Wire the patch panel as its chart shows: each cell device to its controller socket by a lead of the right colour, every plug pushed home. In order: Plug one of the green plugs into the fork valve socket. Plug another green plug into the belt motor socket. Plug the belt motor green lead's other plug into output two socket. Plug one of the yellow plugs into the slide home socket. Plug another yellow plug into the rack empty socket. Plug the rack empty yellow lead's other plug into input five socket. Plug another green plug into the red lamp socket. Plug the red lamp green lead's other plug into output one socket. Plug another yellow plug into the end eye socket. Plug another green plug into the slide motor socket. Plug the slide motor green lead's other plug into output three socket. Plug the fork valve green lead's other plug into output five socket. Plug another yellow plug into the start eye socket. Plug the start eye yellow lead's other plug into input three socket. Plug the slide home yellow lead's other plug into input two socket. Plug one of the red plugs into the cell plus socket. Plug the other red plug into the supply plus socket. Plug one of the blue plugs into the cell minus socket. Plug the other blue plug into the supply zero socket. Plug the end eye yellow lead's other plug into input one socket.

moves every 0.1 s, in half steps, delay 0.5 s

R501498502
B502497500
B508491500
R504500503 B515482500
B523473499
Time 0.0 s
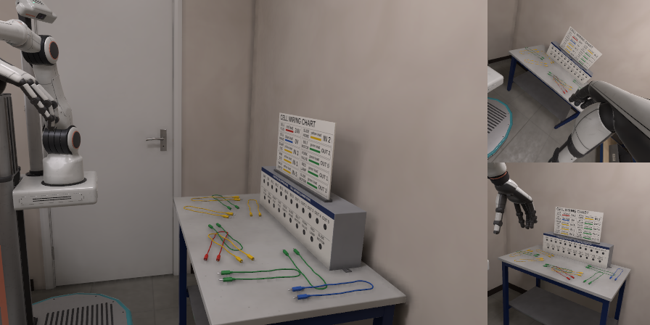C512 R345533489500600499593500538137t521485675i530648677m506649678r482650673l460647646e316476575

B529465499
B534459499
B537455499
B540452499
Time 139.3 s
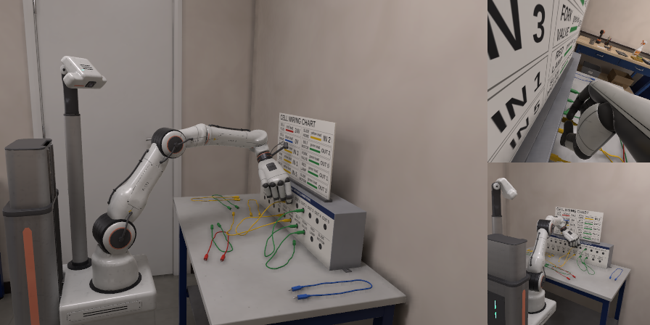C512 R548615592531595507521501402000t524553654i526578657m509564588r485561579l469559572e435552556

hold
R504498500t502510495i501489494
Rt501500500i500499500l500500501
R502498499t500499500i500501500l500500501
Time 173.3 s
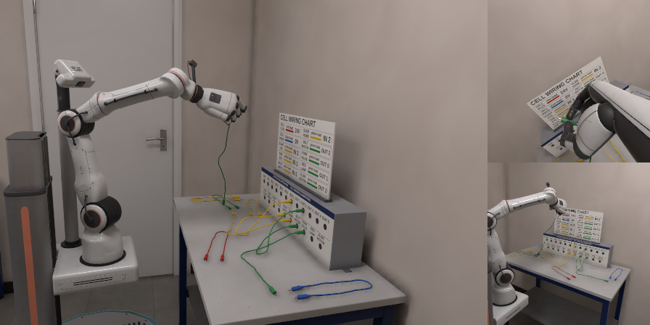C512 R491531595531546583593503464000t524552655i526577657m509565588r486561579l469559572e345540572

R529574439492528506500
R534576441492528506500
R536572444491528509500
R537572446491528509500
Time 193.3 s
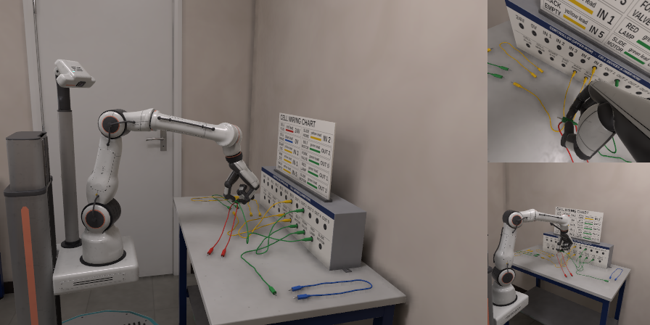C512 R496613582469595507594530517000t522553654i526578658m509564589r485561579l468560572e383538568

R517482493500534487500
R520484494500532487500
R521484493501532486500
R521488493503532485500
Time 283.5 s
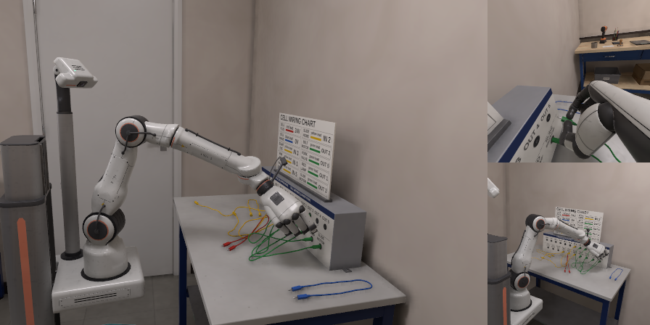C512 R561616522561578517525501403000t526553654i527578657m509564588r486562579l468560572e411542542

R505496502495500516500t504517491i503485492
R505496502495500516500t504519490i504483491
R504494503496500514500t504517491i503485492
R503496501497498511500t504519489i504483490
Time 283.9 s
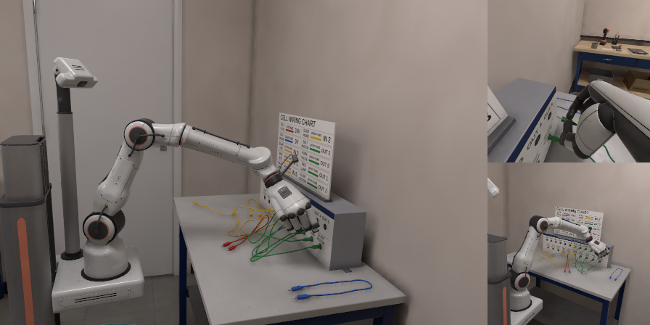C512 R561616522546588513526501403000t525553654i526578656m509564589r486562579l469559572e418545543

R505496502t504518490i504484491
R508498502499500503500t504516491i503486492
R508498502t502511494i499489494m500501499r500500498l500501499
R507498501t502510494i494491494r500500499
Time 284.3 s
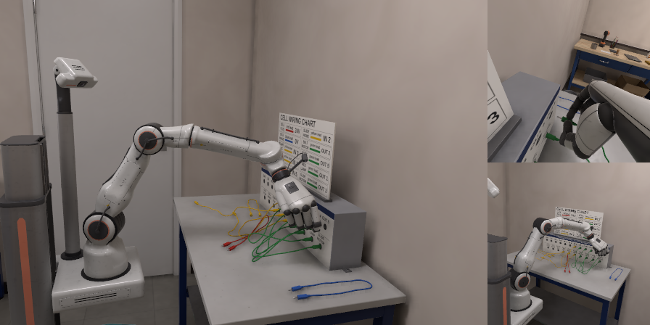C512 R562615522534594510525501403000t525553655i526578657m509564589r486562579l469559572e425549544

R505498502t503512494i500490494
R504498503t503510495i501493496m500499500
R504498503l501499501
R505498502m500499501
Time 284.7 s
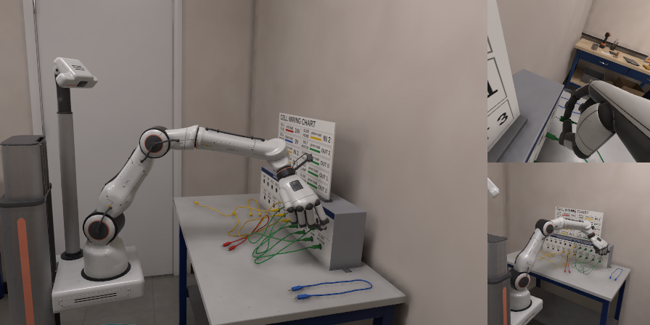C512 R563615523530595508526501403000t526553655i531578657m509564589r486562579l469559572e428551544

R505498502
R508498502t503512494i502490495
Rt503514493i502488494
Rt503516491i503486492
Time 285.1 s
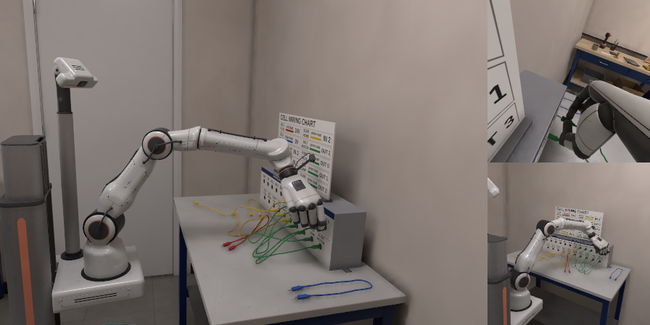C512 R565615523530595508526501403000t526553655i526578657m509564588r486562579l468560571e429552545

Rt503518490i503485491
Rt504520489i504483490
R501498502t504521488i504482489
R490498498
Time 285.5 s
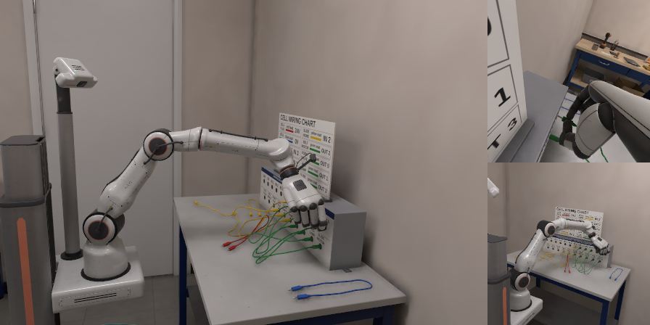C512 R566615523530595508526501403000t526553654i526578656m509564589r486562579l469559572e430552545

R481498494
R481500494502500495500t503519489i504483490
R486498496503500489500t502515492i502487493m500501499l500501499
R487500498504500482500t502511495i502491496m500501498r499501499
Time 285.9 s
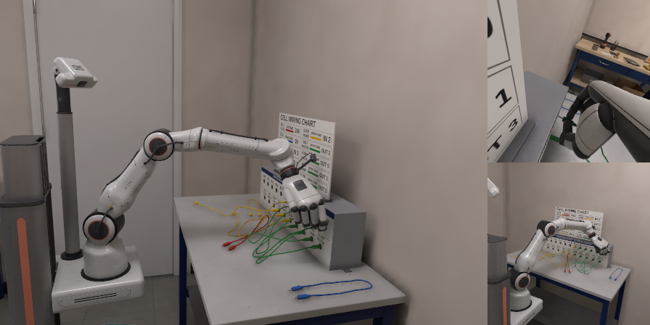C512 R566615523530595508526501403000t526553654i526578656m509564589r486562579l469559572e430552545

R486500496506500474500m500500499r499500499
R484502495510502468500l501500501
R484502495510502468500t502513493i502489494m500500501r500500501l501499501
R485504497510500468500t502515492i502487493m500500501r500500501
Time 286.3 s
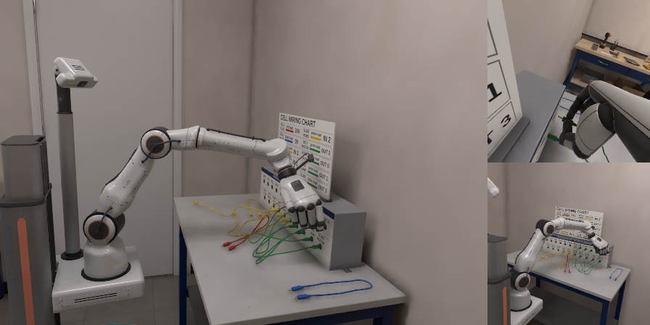C512 R564615523532594509526501403000t527553654i526578656m509564589r486562579l469559572e427550544

R486504499509500470500t502517491i502485492
R488502499507500478500t502519489i503483490
R493500499503500489500t503521488i504482489
R496500497502500495500
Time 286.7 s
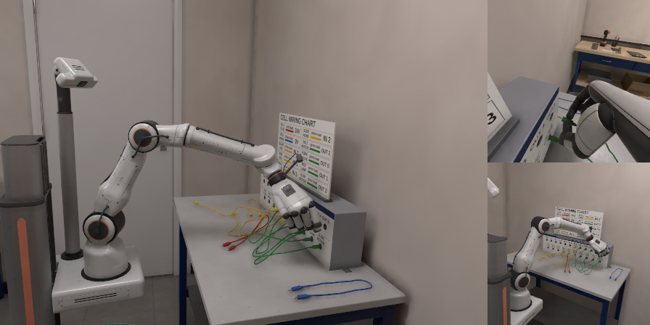C512 R562615522548586513526501403000t527553655i527578657m509564587r485562578l468560571e417544543

R497500499t503519489i502483489
Rt502515492i502487493m500500499r500500499l500501499
Rt502510494i502491495r500501498
Rt502509495i502492496
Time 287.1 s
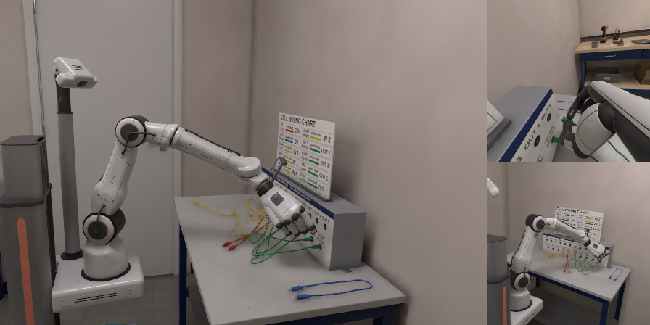C512 R561616522566573519526501403000t527553655i528578657m509564588r485562579l468559572e407541542

Rr499500500l501500501
Rm500500501r500499501l501499501
hold
hold
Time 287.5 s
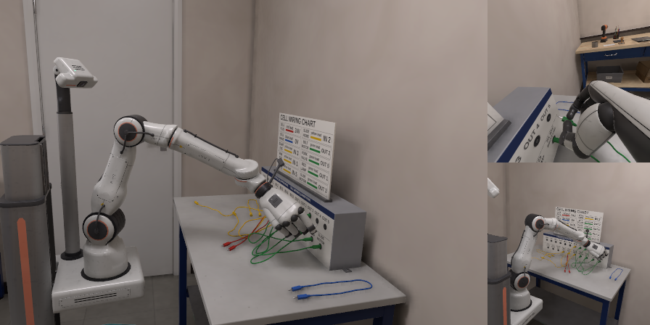C512 R560616522567572519526501403000t526553655i526578657m509564588r485562579l468560571e407541542

hold
hold
hold
hold
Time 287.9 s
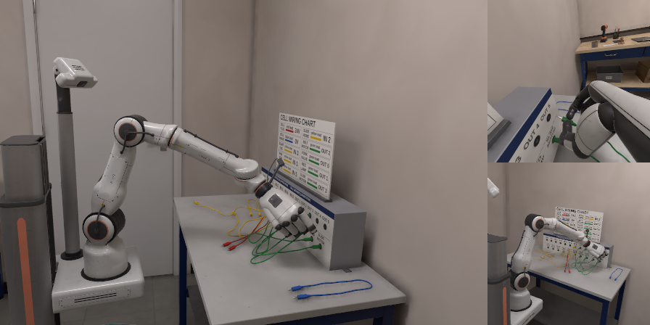C512 R560616522567572519526501403000t527553655i527578657m509564588r485562579l468560571e407541542

hold
hold
R502496499497500511500
R504494500495500521500
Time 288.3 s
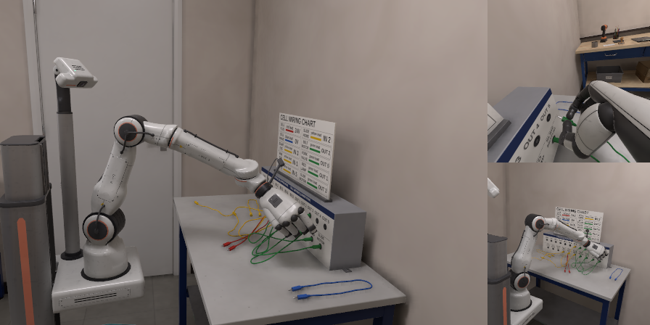C512 R560616522567572519526501403000t527553655i527578657m509564588r486561579l468559572e407541542

R505494502493498524500t501511494i501491495
R505496502493498524500t501513493i501489494
R506494503493498524500t501515492i502487493
R506494503494498523500t501513493i502489494
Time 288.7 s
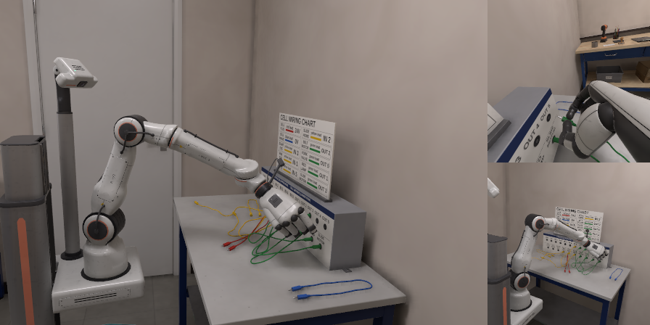C512 R560616522565574518526501403000t527553654i527578657m509564588r486561579l468559572e408541542

R505496502493498522500t502515492i503487493
R504496500494498519500t502517491i503485492
R505496502496498518500t502519489i503483490
R505496502496498518500t501517491i502485492
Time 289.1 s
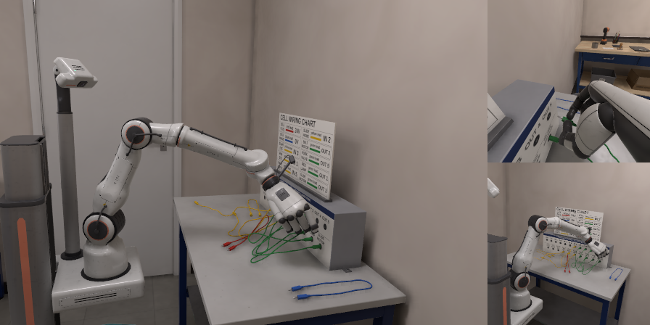C512 R561616522550586515527501404000t527553654i526578657m509564588r486561579l468559572e415544543

R504496500495498516500t501513493i501489494m500500499r500501499
R504494500495498512500t501510494i500491495
R505496502497500506500t502513493i502489494
R507498505499500503500t501510495i501492496
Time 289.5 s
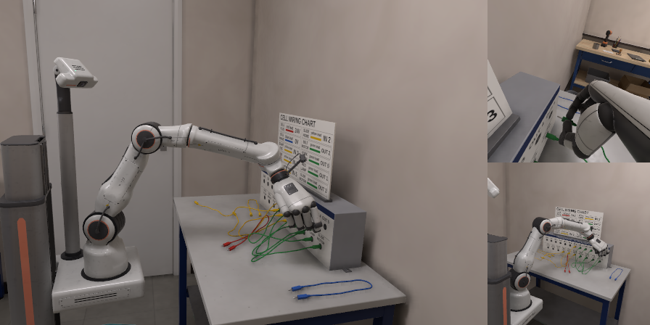C512 R562616522535593512528502404000t527553655i527578657m509564588r486561579l468559572e423548543

R509498504m500500501
R508498502
R505498502
R503498501
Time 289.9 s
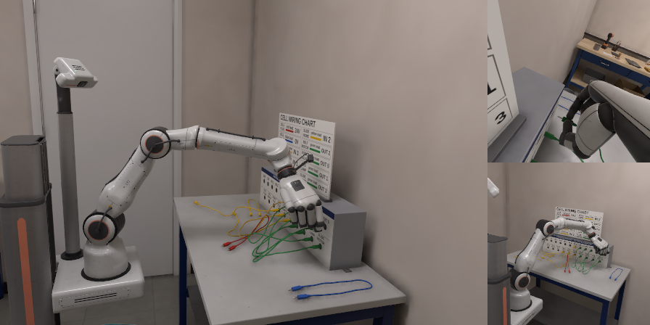C512 R563615522526596509528501404000t526553655i526578657m509564588r486562579l468559572e428550544

R503496501
R505498502
R505498502
R505498502
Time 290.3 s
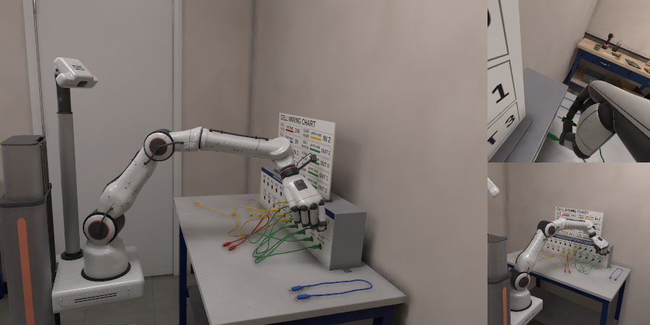C512 R565616523525596509528501404000t526553655i526578657m509564588r486562579l468559572e430552544

hold
Rt502511494i502491495r500499500
R500498500t502513493i502489494
Rt503515492i503487493
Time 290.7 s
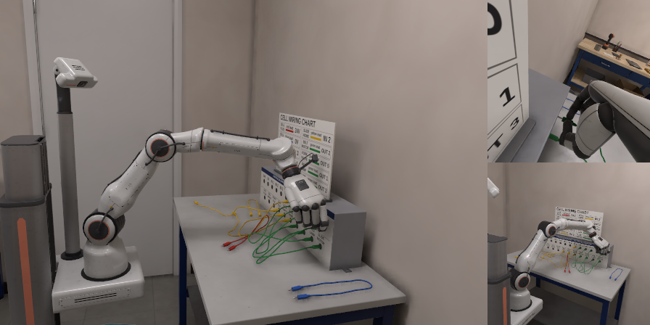C512 R566616523526596509528501404000t526553655i526578657m509564588r486562579l468559572e432553544

Rt503518490i503484491
R504498503501502497500t503520488i503482489
R507498505500506496500t503521488
R510498506500506496500i504481488
R510496506501506497500
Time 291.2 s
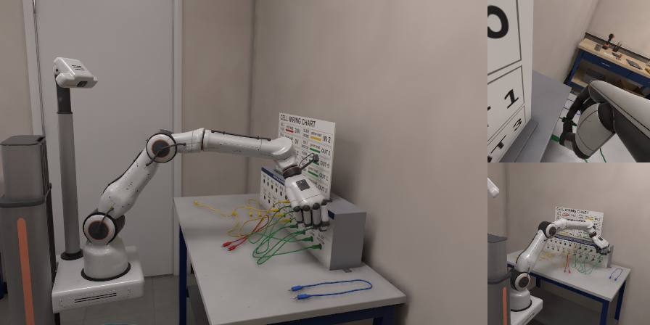C512 R567616523526596509528501404000t526553655i526578657m509564588r486561579l468559572e433554544

R510496506
R510498506502502499500
R513498507
R513498507
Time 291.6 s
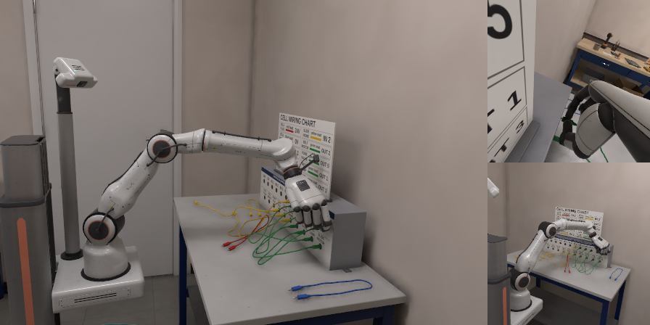C512 R568616524528596508525501403000t525553654i528578657m509564588r486561579l468559572e433555545

hold
hold
R504498503t504516492i503485492
R501498502t502505497i501495497
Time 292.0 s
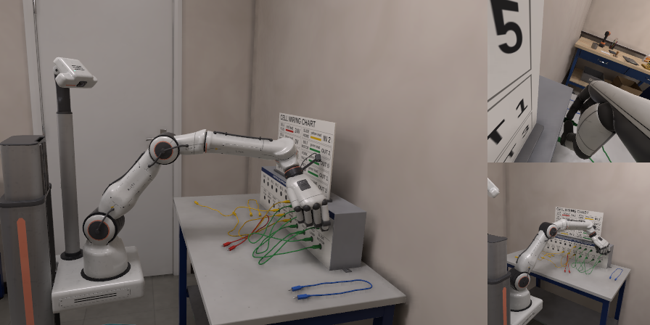C512 R569615525529595509523502403000t524554654i526578657m509564588r486561579l468559572e435555545

R500498500t500499500i500501500
R497498499t500498500
R492498498499498498500t500498500i500502500
R482498496501498497500t500497500i500502500
R476498493502500495500t500494500i499507500m500499503r500499502l500499502
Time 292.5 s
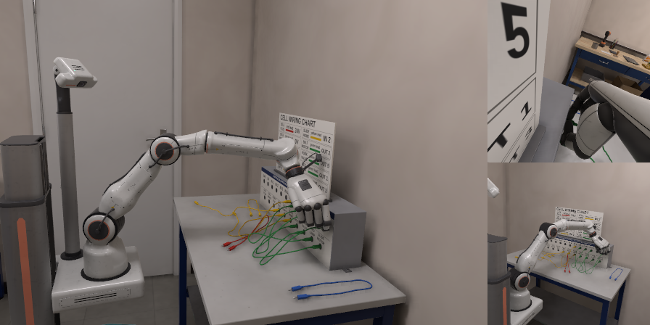C512 R570615525529595509523502403000t524553654i526578657m509564588r486561579l468559572e435556545

R473496492502500495500i499508499m500499508l502496504
R476498493501498497500t500497500i499505499m500499508r500497509l501499506
R481498494501498497500i500501500m499500509r500498506l502497506
R487498498i500499500m499499508r500496506l501499507
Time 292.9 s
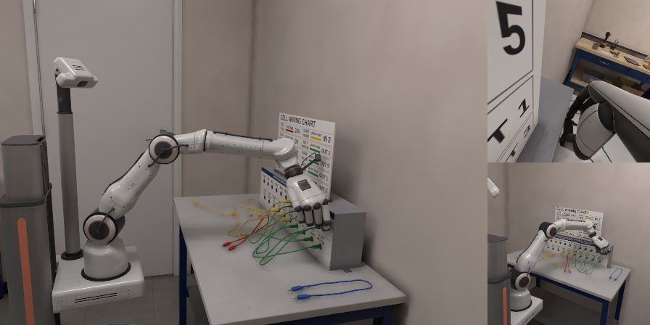C512 R568615524530595509524502403001t524551654i526581657m509564588r486561579l468559572e433554545

R493498499m500498506r500498505l501499506
R496498500i500499500m500500503
Rm500501502l500500502
Rm500501502r500501502
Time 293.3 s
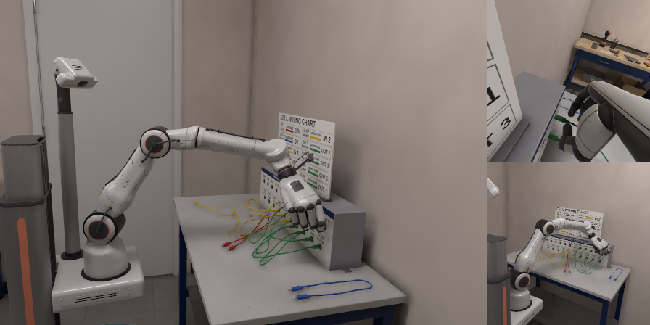C512 R564615523533594510525502403009t524546654i525588656m509563597r486558585l469557577e427550544

hold
Rt501499500i500501500r500501502
R496490500
R489478501
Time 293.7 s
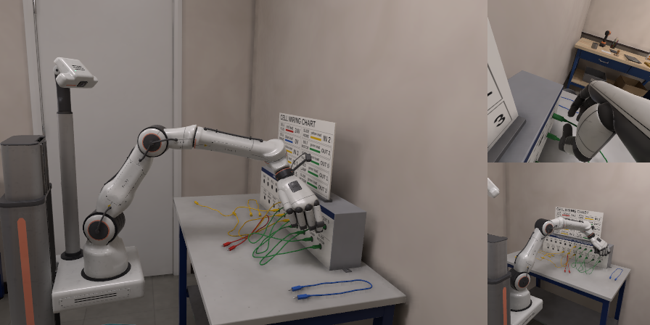C512 R563615523533594510525502403008t524546654i525588657m509562604r486556592l470555584e425549544

R482466512
R472460529
R464458556499498498500
R457464577499496498500
R458474591500494500500
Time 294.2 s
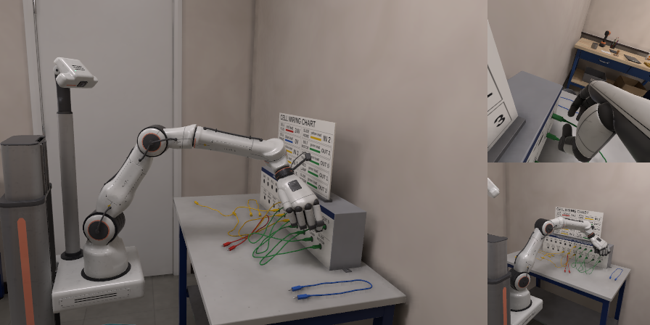C512 R562613523533594510525502403009t525545654i525589657m509562605r486557594l470555584e424548544

R461482596500494500500
R463486597500494500500
R463488601503492501500
R465492600503492501500
